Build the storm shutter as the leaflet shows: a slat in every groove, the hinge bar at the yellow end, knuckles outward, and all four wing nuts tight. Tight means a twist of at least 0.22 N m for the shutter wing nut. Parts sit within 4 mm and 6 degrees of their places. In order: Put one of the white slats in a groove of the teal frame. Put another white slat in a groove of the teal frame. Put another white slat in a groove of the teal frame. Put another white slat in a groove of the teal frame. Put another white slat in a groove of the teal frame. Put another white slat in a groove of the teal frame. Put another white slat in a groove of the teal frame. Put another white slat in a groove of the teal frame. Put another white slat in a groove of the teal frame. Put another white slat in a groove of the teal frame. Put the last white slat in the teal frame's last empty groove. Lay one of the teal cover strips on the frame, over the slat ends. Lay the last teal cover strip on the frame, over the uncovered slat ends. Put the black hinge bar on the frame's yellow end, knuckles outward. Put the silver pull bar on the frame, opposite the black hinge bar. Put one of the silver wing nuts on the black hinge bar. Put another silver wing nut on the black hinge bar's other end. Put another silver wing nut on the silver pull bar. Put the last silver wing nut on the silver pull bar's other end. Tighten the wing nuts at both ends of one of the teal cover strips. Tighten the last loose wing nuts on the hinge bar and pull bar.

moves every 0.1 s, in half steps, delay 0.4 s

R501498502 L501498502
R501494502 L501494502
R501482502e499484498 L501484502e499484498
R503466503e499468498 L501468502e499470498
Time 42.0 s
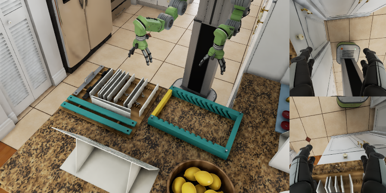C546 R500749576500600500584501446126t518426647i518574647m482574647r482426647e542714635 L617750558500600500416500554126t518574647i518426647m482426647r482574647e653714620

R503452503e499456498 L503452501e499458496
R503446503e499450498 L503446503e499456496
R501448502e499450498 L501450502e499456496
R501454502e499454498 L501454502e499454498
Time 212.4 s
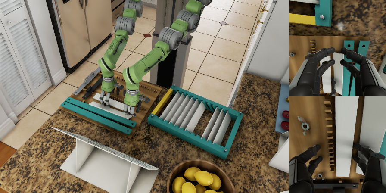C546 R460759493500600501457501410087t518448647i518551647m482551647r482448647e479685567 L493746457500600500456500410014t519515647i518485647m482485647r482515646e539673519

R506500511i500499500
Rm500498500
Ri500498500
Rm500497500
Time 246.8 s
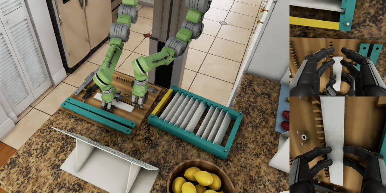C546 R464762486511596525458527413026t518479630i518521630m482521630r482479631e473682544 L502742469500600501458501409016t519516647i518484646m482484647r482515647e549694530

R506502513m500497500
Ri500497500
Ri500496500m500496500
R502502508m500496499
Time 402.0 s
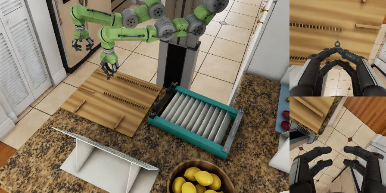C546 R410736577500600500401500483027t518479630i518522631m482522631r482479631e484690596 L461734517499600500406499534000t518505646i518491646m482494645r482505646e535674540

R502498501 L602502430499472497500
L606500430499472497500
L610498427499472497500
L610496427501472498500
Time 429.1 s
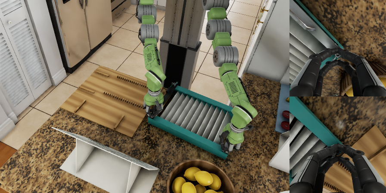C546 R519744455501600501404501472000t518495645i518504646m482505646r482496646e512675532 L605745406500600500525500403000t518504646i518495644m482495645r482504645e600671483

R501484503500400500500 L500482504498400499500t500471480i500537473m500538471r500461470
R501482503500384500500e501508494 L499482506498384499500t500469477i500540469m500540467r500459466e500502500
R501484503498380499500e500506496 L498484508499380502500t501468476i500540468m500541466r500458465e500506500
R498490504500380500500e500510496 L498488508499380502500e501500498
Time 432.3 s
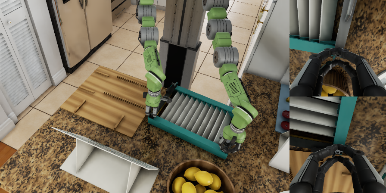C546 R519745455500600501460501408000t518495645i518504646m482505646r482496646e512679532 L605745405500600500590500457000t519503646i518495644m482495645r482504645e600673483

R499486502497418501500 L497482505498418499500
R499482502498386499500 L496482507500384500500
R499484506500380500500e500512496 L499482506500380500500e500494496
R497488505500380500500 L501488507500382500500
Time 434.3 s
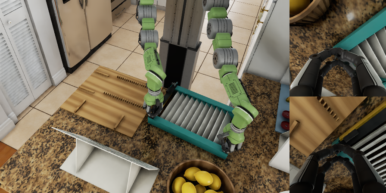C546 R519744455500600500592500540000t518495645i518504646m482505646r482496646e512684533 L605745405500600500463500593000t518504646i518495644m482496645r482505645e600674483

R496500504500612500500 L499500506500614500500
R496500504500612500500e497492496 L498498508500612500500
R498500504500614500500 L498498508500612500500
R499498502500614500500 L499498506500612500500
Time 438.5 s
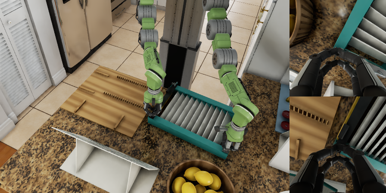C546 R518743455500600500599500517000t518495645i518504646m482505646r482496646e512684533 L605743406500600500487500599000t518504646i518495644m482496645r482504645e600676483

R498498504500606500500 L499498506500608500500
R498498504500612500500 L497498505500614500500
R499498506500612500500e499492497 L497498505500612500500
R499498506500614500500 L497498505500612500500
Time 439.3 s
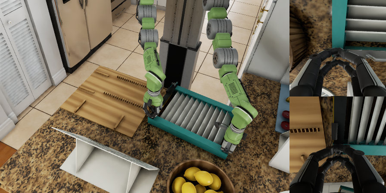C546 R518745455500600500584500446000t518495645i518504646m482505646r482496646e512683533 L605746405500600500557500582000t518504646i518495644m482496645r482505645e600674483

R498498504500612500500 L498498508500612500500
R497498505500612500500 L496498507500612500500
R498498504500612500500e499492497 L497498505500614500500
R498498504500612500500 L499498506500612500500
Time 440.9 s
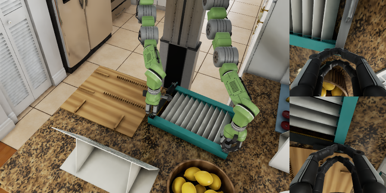C546 R519742455500600501485501401000t518495645i518504646m482505646r482496646e512678533 L605742405499600500598501481000t518504646i518495644m482496645r482505645e600672483

R497500505500380500500 L499496506500382500500
R497502505500382500500 L499498506500382500500
R498502504500382500500 L497500505500380500500
R498506504500384500500 L497504505500384500500
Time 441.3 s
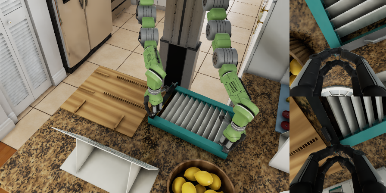C546 R519741455500600500568501427000t518495645i518504646m482505646r482496646e512681533 L605742405500600500576500565000t519504646i518495644m482496645r482505645e600674483

R498512504498404499500 L499510506500406500500
R498516504498440499500 L500514504498440499500
R500510504500510500500 L500510504498510499500
R500504504500576500500 L499504506500576500500
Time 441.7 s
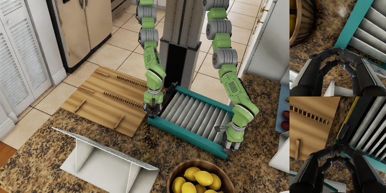C546 R518743455499600500599500517000t518495645i518504646m482505646r482496646e512683532 L605743406500600500487500599000t519504646i518495644m482496645r482505645e600675483

R500500504500606500500e500500496 L499500506500608500500e500486496
R497500505500612500500 L497500505500612500500
R498500504500614500500 L497500505500612500500
R499500506500614500500 L497498505500614500500
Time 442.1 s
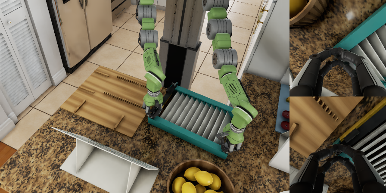C546 R518745455500600500597500526000t518495645i518504646m482505646r482496646e512684533 L605745405500600500478500598000t519504646i518495644m482496645r482505645e600675483

R499500506500612500500 L496498507500612500500
R497500505500612500500 L496498507500612500500
R498500504500612500500e499490497 L496498507500612500500
R498500504500612500500 L496498507500612500500e498488495
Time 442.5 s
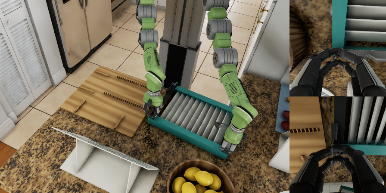C546 R518745455500600500578500437000t518495645i518504646m482505646r482496646e512683533 L605746405500600499566500575000t519504646i518495644m482496645r482505645e600674483

R498498504500612500500 L496498507501612498500e497492496
R496498503500612500500 L497498505501612498500e497492496
R496498503500612500500 L497498505500612500500
R496498503500612500500e500492496 L499498506500612500500
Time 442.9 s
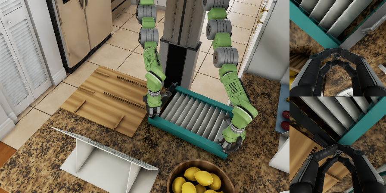C546 R519745455500600501516501401000t518495645i518504646m482505646r482496646e512682533 L605746405499600500599501512000t519504646i518495644m482496645r482505645e600673483

R498498504500612500500 L499498506498612499500
R500498504500604500500 L499498506498604499500
R500498504500566500500 L500498504500566500500
L500496504500524500500
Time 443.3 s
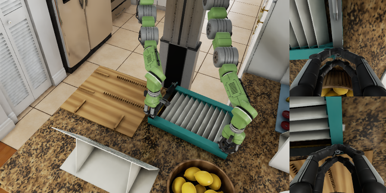C546 R519745455500600501437501422000t518495645i518504646m482505646r482496646e512679532 L604746405499600500575501434000t519504646i518495644m482496645r482505645e600672483

R498498504498504499500
hold
hold
R500492504500450500500 Lt499470479i500538472m500538470r500460469
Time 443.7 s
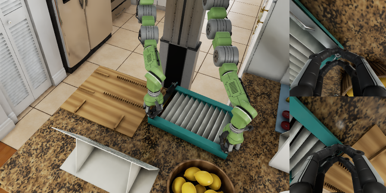C546 R519745455501600501404501472000t518495645i518504646m482505646r482496646e512678532 L605746406500600500524500403000t519503646i518495644m482496645r482505645e600671482

R501486503499400502500 Lt499475484i500531480m500532478r500467477
R501482503499382502500 Lt500481489i500524487m500524485r500474484
R500484504500380500500 L497496505500492500500t500480488i500526485m500527483r500472482
R500488504501382498500 L499490506500450500500t500476485i500530480m500531479r500468478
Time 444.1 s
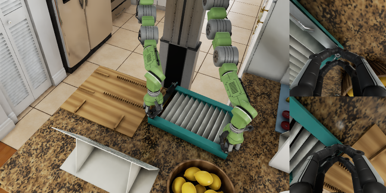C546 R519745455501600500405501468000t518495645i518504646m482505646r482496646e512678533 L605746406500600500524500403000t519504646i518495644m482496645r482505645e600671483

R498494504500380500500 L499484506500406500500t500473482i500534476m500535475r500464474
R498496504500380500500e501512494 L498480508500386500500t500470479i500537472m500538470r500461469e501498498
R498496504500380500500 L498480508500382500500t500468476i500540468m500541466r500458465
R498496504500382500500 L498486508500380500500
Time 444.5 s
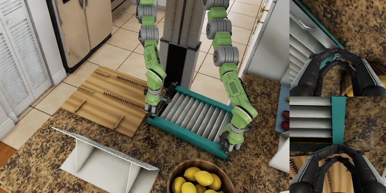C546 R519742455500600500464500407000t518495645i518504646m482505646r482496646e512679533 L605746405500600500531500405000t518504646i518495644m482495645r482505646e600671483

R499498506500380500500 L499492506500380500500
R500500504500380500500 L499498506500380500500
R500500504500382500500 L500498504500380500500
R500502504500382500500 L500496504500382500500
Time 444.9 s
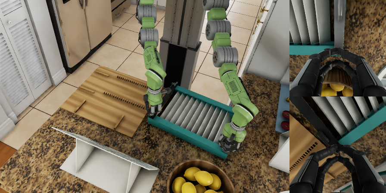C546 R519742455500600500550501413000t518495645i518504646m482505646r482496646e512682533 L605742405500600500592500460000t518504646i518495644m482495645r482504645e600673483

R498508504500384500500 L499496506500380500500
R497514505500404500500 L499496506500380500500
R497516505498438499500 L499500506500380500500
R497512505498508499500 L499502506500382500500
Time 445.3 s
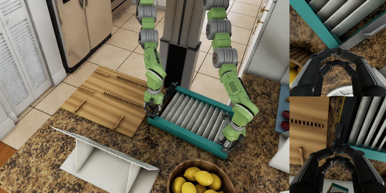C546 R519742455499600500599501484000t518495645i518504646m482505646r482496646e512683533 L605742405500600500589500546000t518504646i518495644m482495645r482504645e600674483

R497504505500574500500 L497504505498384499500
R498498504500604500500 L498508504498404499500
R500498504500608500500 L500514504500438500500
R500498504500608500500e500492496 L499508506499508502500
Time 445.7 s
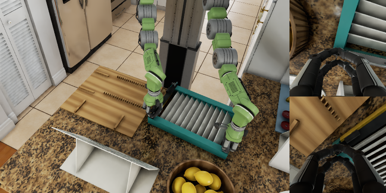C546 R518745455500600500592500540000t518495645i518504646m482505646r482496646e512685533 L605743406500600500519500598000t518504646i518495644m482495645r482504645e600675483

R500498504500608500500 L501502507497572501500
R501498503500608500500 L499500506498604499500
R501498503500608500500 L497500505500608500500
R499498502500608500500 L497500505500610500500m500540467
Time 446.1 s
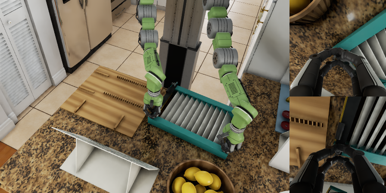C546 R518746455500600500595500467000t518495645i518504646m482505646r482496646e512684533 L605745405500600500464500593000t518504646i518495644m482495645r482504645e600674482

R499498502500608500500e499494497 L497500505500610500500
R498498504498610499500 L497500505500610500500
R498498504498608499500 L496500507500610500500
R498498504500608500500 L496500507501610498500
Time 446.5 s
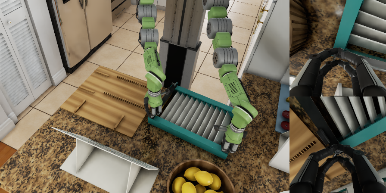C546 R519746455500600501542501409000t518495645i518504646m482505646r482496646e512682532 L605746405500600500535500594000t518504646i518495644m482496645r482505645e600674483

R496498503500608500500 L496500507501608498500
R496498504500600500500 L498500508500600500500
R496498504500590500500 L498500508500590500500t499469477
R496498504500576500500 L498500508501576498500
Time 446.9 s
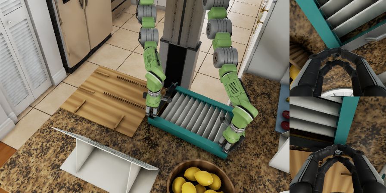C546 R519746455500600500464501407000t518495645i518504646m482505647r482496646e512681533 L605746405500600499592501539000t519503646i518495644m482496644r482505646e601674483

R497498505500562500500e499496497 L498502508501562498500m500538468r500456464
R496498504500538500500 L499502506500538500500m500536471r500455463
L502502505500516500500m500534472r500453462
hold
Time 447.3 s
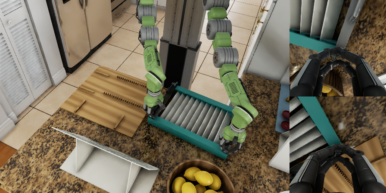C546 R519746455501600501413501451000t518495645i518503646m482505647r482496646e512679533 L605745405499600500596500472000t520502645i518493644m482499644r482507646e600673483

hold
R497498505500520500500
R497498505500534500500
R497498505500538500500
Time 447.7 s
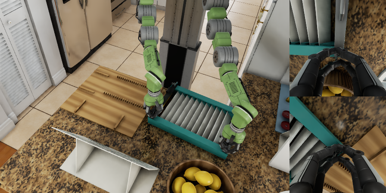C546 R519746455501600500405501469000t518494645i518503646m482505647r482496646e512678532 L604745405499600500588501452000t520500645i518492645m482502642r482509647e600672483

R497498505500536500500
R499498506500526500500
L502504505
Rt500531478
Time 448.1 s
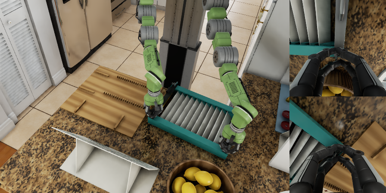C546 R519746455501600500402501481000t518494645i518503646m482505647r482496646e512678533 L604745405499600500588501452000t520500645i518492645m482502642r482509647e600672483

R498498504502508501500
hold
R498498504500508500500 L502504505
hold
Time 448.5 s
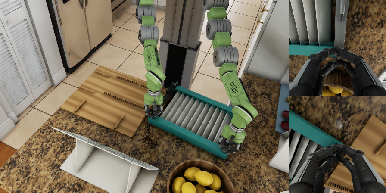C546 R519745455501600500400501492000t518494645i518503646m482505647r482496646e512678533 L604745405499600500588501452000t520500645i518492645m482502642r482509647e600672483

hold
R496500503500528500500
R496500503500550500500
R496500503500560500500
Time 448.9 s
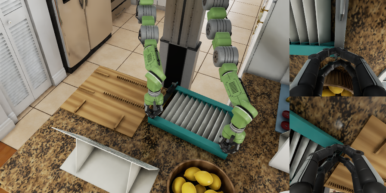C546 R519745455501600500400501493000t518494645i518502646m482505647r482496646e512678533 L604745405499600500588501452000t520500645i518492645m482502642r482509647e600672482

R496500503500556500500
R496506503502538501500r500542464
Rr500541464
Ri500460464
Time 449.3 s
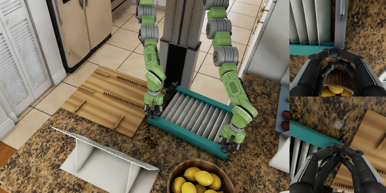C546 R519745455501600500401501512000t518493646i518501646m482506647r482498646e512677533 L604745405499600500588501452000t520500645i518492645m482502642r482509647e600672482

hold
R497510505500500500500m500452460r500540465 L502504505501500498500
R497510505500486500500 L502504505501488498500
R497510505503468499500 L502502505501470498500
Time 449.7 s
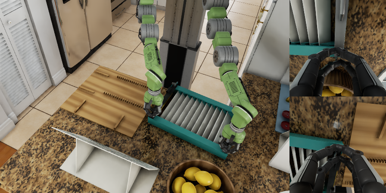C546 R519744455500600500406501533000t518492646i518501645m482508647r482499645e512675532 L604745405499600499588501452000t520500645i518492645m482502642r482509647e600672482

R498508504502446501500e498512495 L502502505501448498500e499498497
R498506504500430500500 L500500504501432498500
R500500504500430500500i500458463 L497496505500434500500
R499490506500442500500 L499488506500444500500m500534471
